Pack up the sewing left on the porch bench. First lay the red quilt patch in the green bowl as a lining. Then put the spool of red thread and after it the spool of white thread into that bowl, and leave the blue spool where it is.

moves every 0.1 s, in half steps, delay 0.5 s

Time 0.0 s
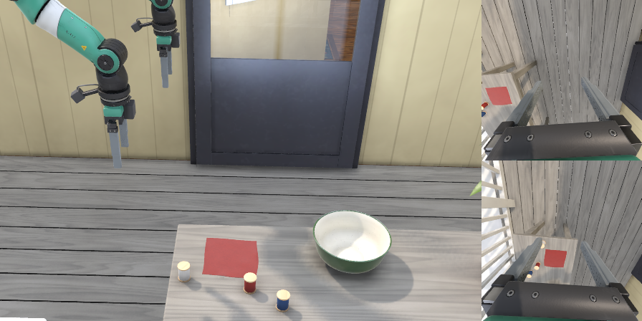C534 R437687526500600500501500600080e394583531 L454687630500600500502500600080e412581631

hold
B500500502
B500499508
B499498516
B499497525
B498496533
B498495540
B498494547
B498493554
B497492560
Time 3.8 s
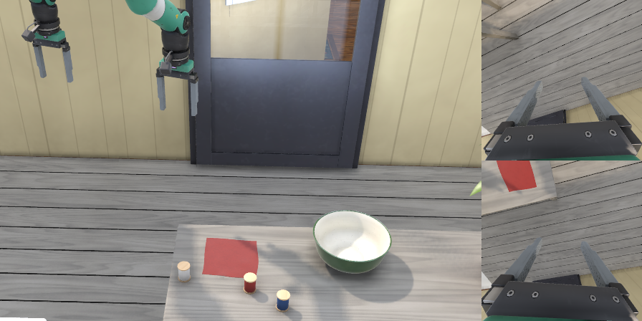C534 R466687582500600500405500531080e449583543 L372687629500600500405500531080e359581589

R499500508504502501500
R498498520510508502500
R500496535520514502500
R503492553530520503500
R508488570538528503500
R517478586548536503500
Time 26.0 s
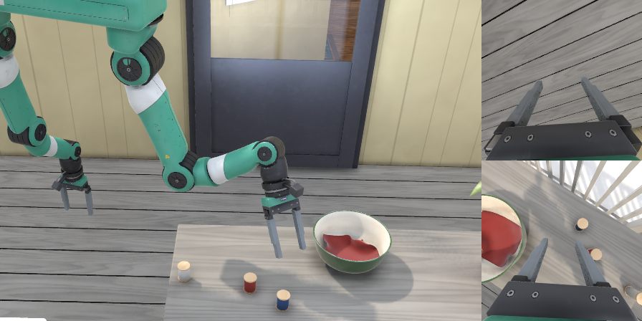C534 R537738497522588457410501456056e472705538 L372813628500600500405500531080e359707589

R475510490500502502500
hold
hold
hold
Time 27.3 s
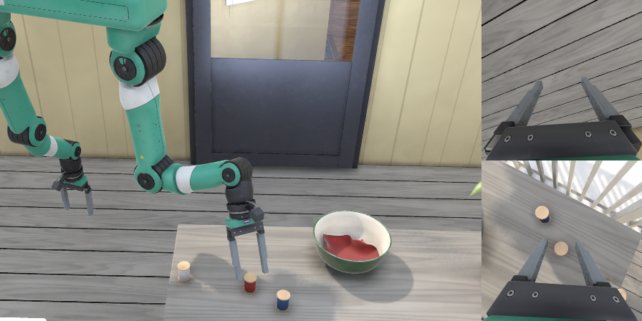C534 R516748489517588456407500463056e454708541 L372813628500600500405500531080e359707589

hold
R500502500500500498460
R500500500500500498460
R500500500500500500460
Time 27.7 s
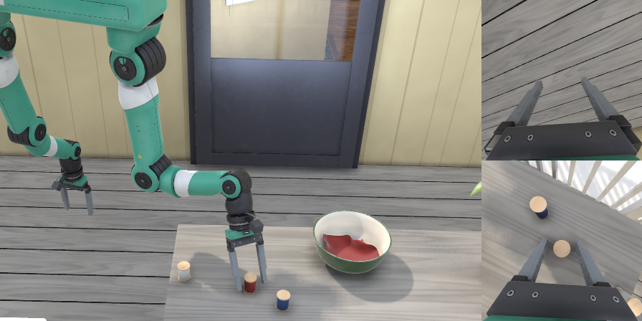C534 R516756489517588456407499463056e452708542 L372813629500600500405500531080e359707589

hold
R500500500500500500460
R500500500500500500469
R500496500
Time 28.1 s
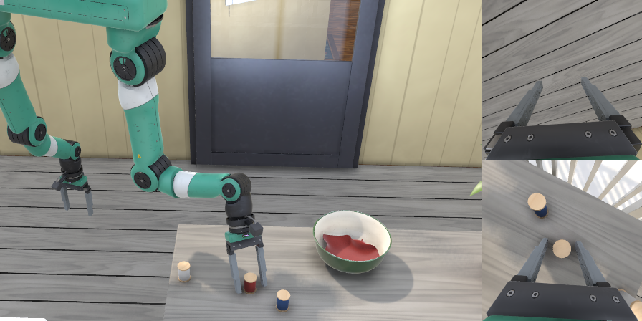C534 R516758489517588456407500463056e452708542 L372813628500600500405500531080e359707589

R500480500
R502456500
R511426504500498500500
R525404508500494500500
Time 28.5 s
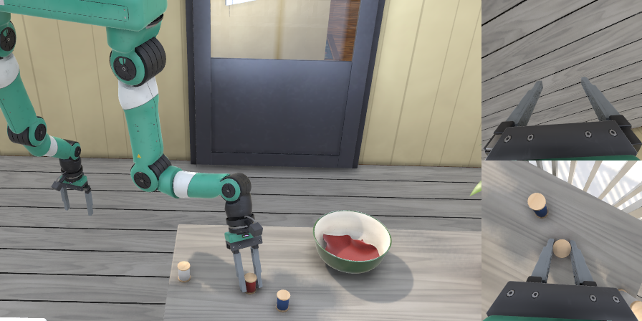C534 R516758489517588456407500463031e452708542 L372813629500600500405500531080e359707589

R555404522500492500500
R585416533500490500500
R612434544500488500500
R625448549498488500500
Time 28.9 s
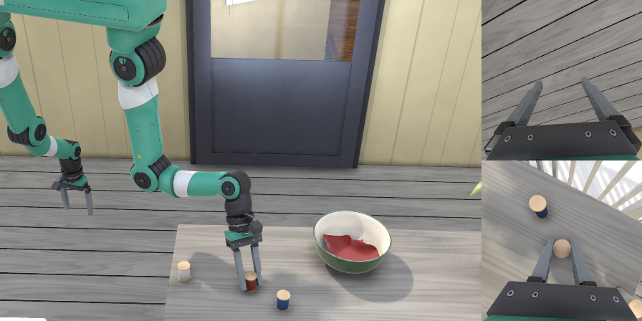C534 R516755489518588456407500463030e452708542 L372813629500600500405500531080e359707589

R631458552498488500500
R633464552498486498500
R637470551500484498500
R640478547500478498500
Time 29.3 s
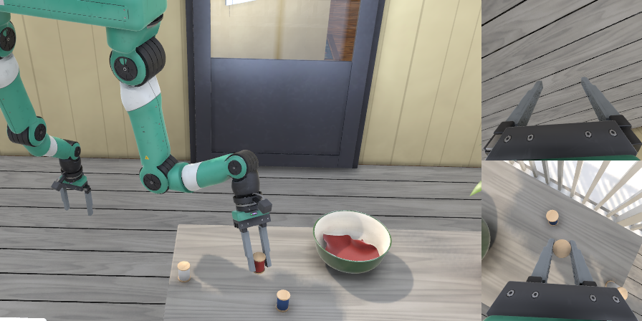C534 R523741492519588456408500460030e460708539 L371813628500600500405500531080e359707589

R643486544502472498500
R643494542502468498500
R639504541502468498500
R628516537502470498500
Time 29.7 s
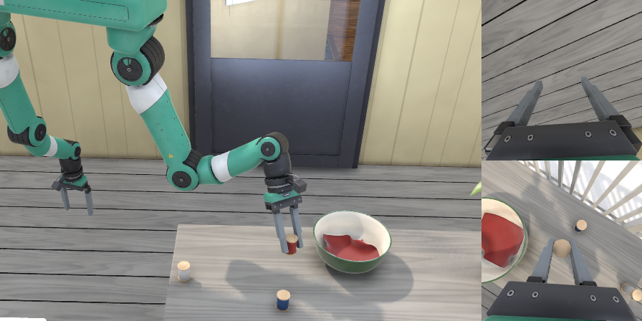C534 R543733500522587456411499454030e477703538 L372813629500600500405500531080e359707589

R598536530502476498500
R566554520502482498500
R535558510
R515552505
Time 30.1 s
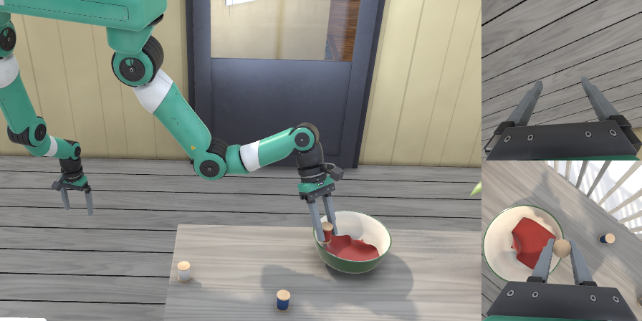C534 R565731507527587460418499443030e493695539 L372813629500600500405500531080e359707589

R506536501
hold
hold
hold
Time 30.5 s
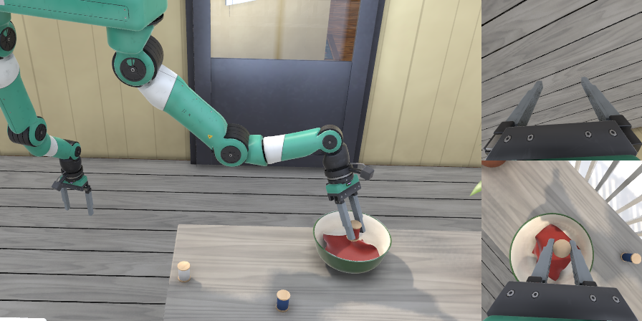C534 R583735512532588464427499432030e503685539 L372813629500600500405500531080e359707589

hold
hold
R500518500
R500536500
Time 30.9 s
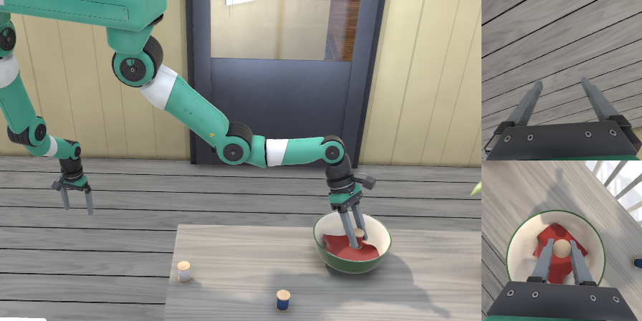C534 R585742513533588466428500430030e504684539 L372813629500600500405500531080e359707589

R498550500
R498554500
R498550500
R500544500
R500534500
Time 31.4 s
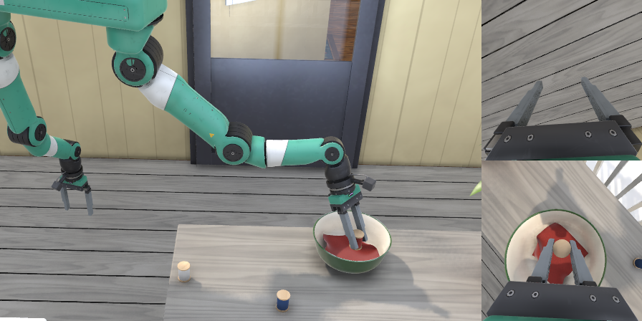C534 R585742513533588466428500430030e504684539 L372813629500600500405500531080e359707589

R500526502500500500516
hold
R500508502
hold
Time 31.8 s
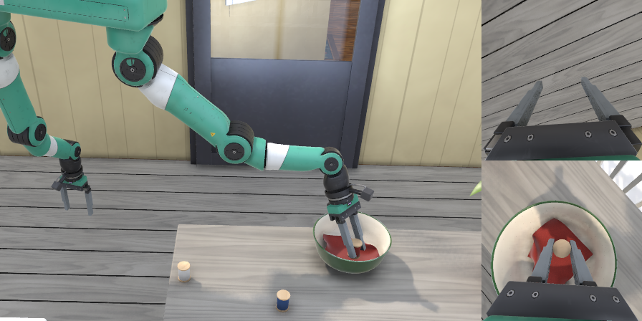C534 R584751513533588466428500430030e505683539 L372813629500600500405500531080e359707589

R500498500
R502480498
R500456500500502500510
R496422499500508500500
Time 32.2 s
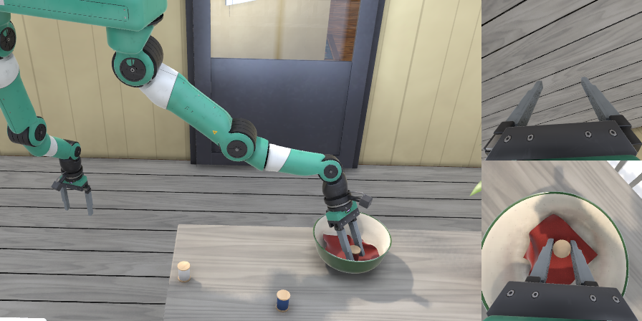C534 R584755513533588466428500430040e507682539 L372813629500600500405500531080e359707589

R486398498502514502500
R456396496502522502500
R422412494502530502500
R387442494502536502500
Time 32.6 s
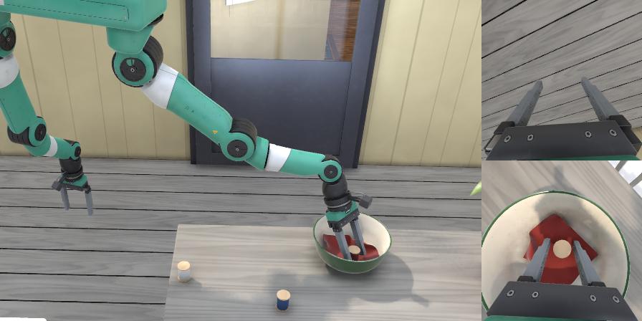C534 R585755513533588466428500430046e507682539 L372813629500600500405500531080e359707589

R363470492502540502500
R353490490502538502500
R350500489502534502500
R350506488500528502500
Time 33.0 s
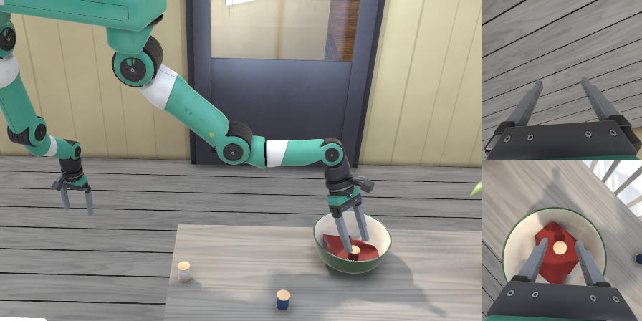C534 R583741513531588464424500435056e504685540 L372813629500600500405500531080e359707589

R350510486498522502500
R353514482498520502500
R353518480498518502500
R354522478500522502500
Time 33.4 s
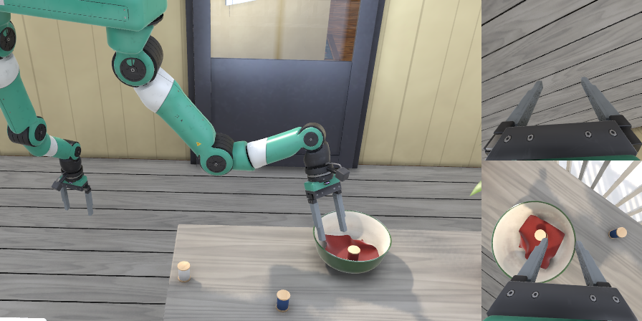C534 R564734511524589460413501451056e492695541 L372813629500600500405500531080e359707589

R354524478499528504500
R354524476501538504500
R356522478502544502500
R358522479502548502500
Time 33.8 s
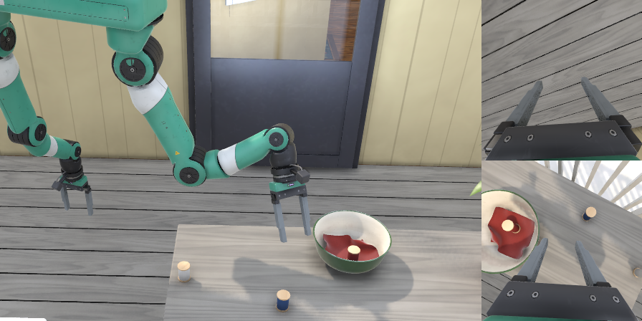C534 R541735509519588457407501462056e475704541 L372813629500600500405500531080e359707589

R358524479502548502500
R361524479504544503500
R367522480502540500500
R383518483502530500500
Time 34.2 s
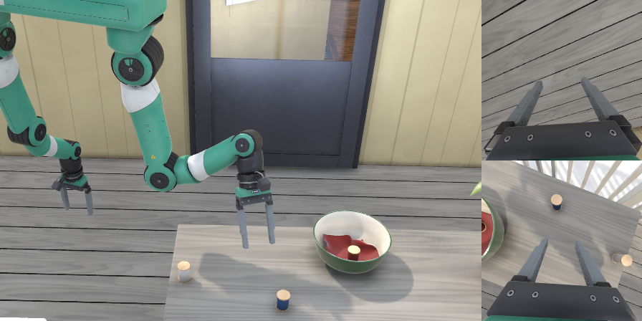C534 R518738505512589455403501475056e458708542 L371813629500600500405500531080e359707589

R399516486500520500500
R423512490500512502500
R443510492
R464506496
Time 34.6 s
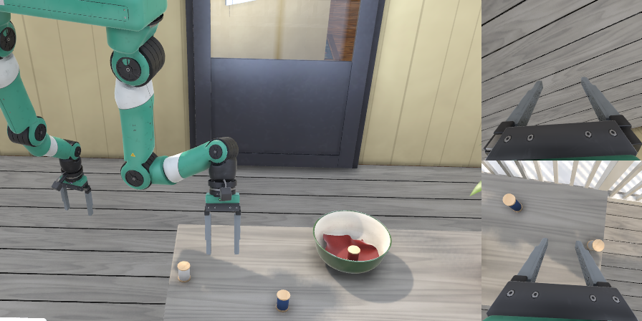C534 R495742501500589455400500500056e443708545 L372813629500600500405500531080e359707589

hold
hold
hold
hold
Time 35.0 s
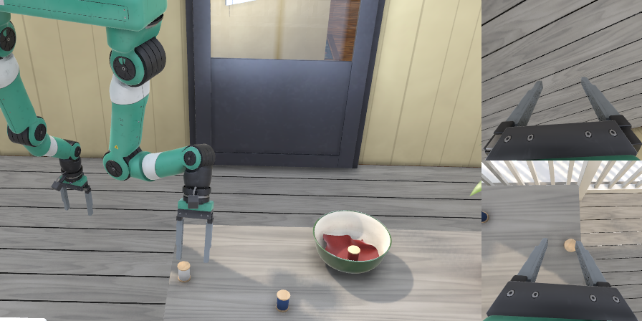C534 R478744499495590456401501514056e432706552 L371813629500600500405500531080e359707589

R500522500
R500542500500502500500
R498558500
R498558500
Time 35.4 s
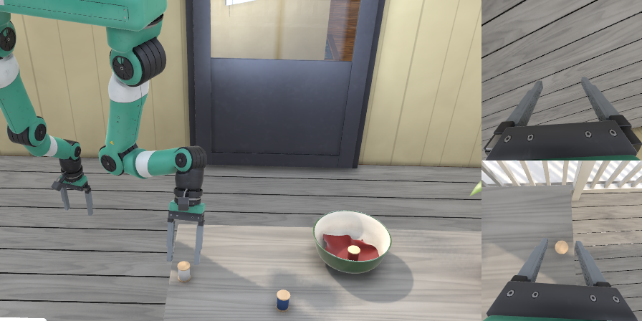C534 R474745498493590456401500515056e429705555 L372813629500600500405500531080e359707589

R498550500
R500538502
R500524502
hold
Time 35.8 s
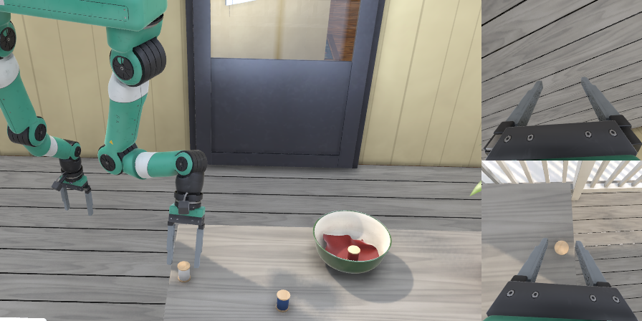C534 R474749498493590456401500516056e429705555 L372813629500600500405500531080e359707589

hold
R500502500502500500460
R500500500502500500460
R500500500500500500460
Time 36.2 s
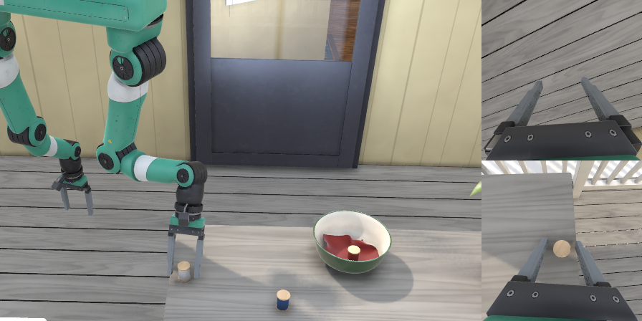C534 R474757498493590456401500516056e428704556 L372813629500600500405500531080e359707589

hold
R500500500500500500460
hold
R500496500
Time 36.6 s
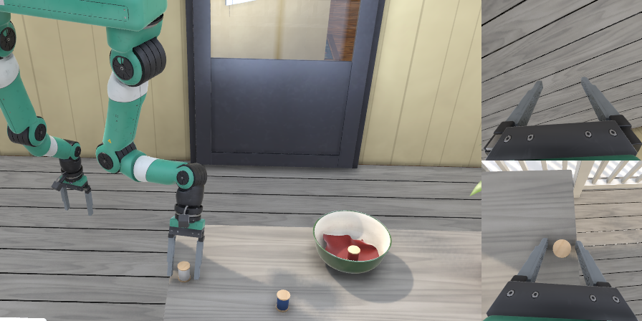C534 R474758498493590457401500516056e427704556 L372813629500600500405500531080e359707589

R500480500
R502458500498498500500
R512428500496494499500
R528408501496490501500
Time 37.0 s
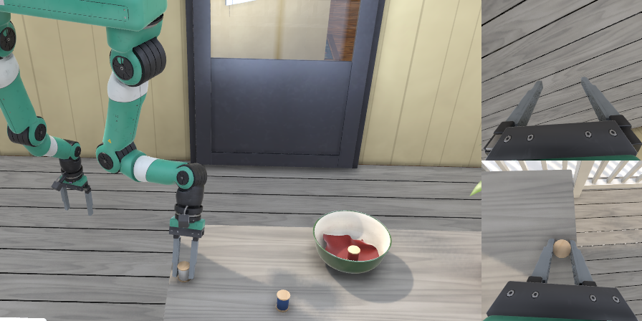C534 R474758498493590457401500516030e427704556 L372813629500600500405500531080e359707589

R562410505494484501500
R596426511491478503500
R623448516489470502500
R639464521490466500500
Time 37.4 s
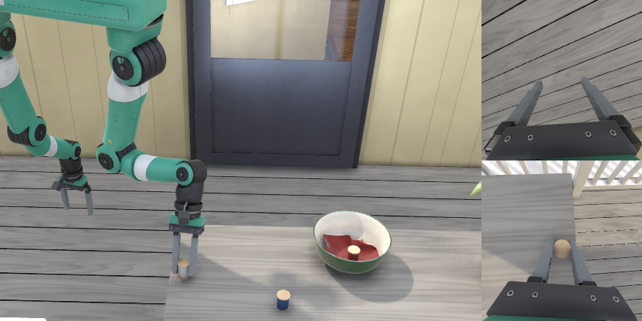C534 R474754498493590456401500516030e428704556 L372813629500600500405500531080e359707589

R644474522492462499500
R646478522496460497500
R648480524502458498500
R648480524506460499500
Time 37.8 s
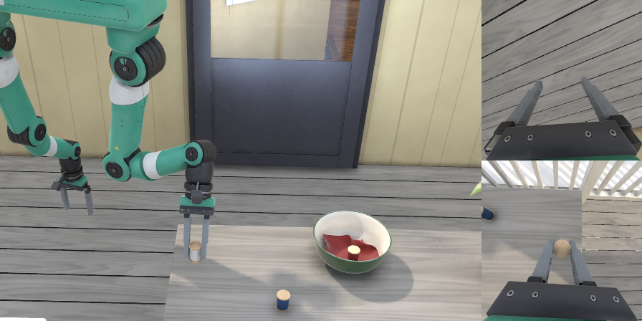C534 R484740499497588452400500506030e433707550 L371813628500600500405500531080e359707589

R648480526510462502500
R648480526514464502500
R646482526514468502500
R645482528512472502500
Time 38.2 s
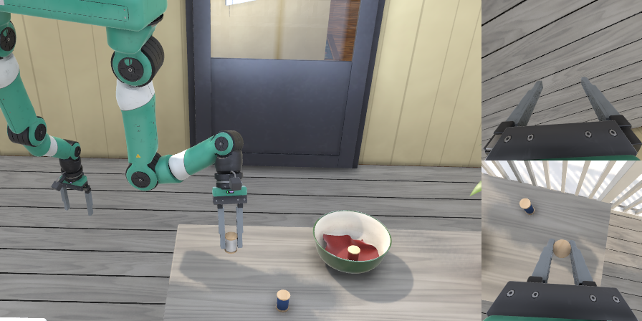C534 R506736503507586449401499486030e448709544 L372813629500600500405500531080e359707589

R643484530510476502500
R642488535506480501500
R641492539502484498500
R639496543501486496500
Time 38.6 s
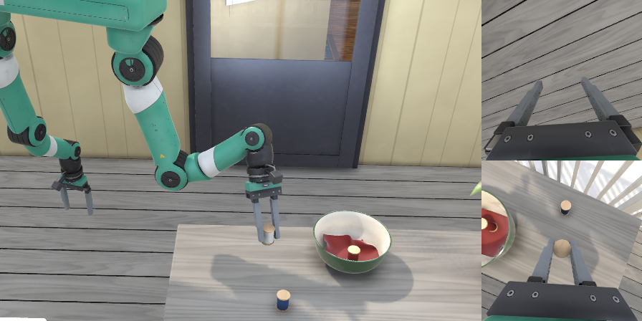C534 R530733507515588456406499466030e466707541 L372813629500600500405500531080e359707589

R633506542499488496500
R623516540
R594536531499494496500
R563552521
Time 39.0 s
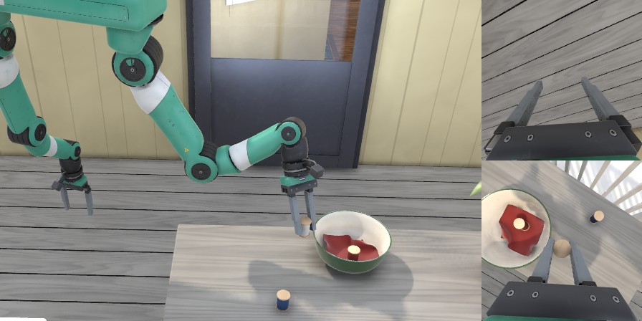C534 R552731512518591462411499455030e485699541 L372813628500600500405500531080e359707589

R532558512
R513554504
R504536501
R500520498
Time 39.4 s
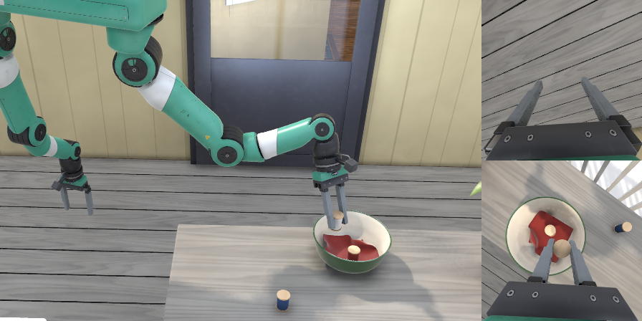C534 R573732519521590462414499450030e500689543 L372813629500600500405500531080e359707589

hold
hold
hold
hold
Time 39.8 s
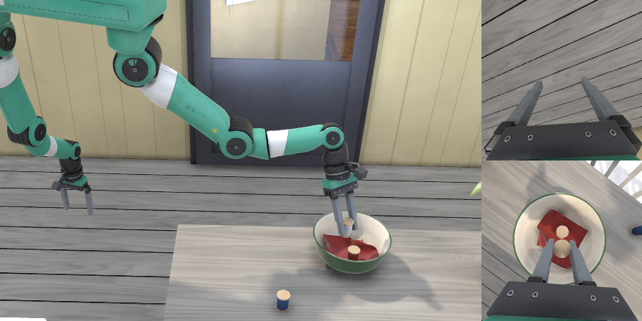C534 R579740522523590462414500449030e505684545 L371813629500600500405500531080e359707589

R500518500
R500536500
R500550500
R498554500
R498550500
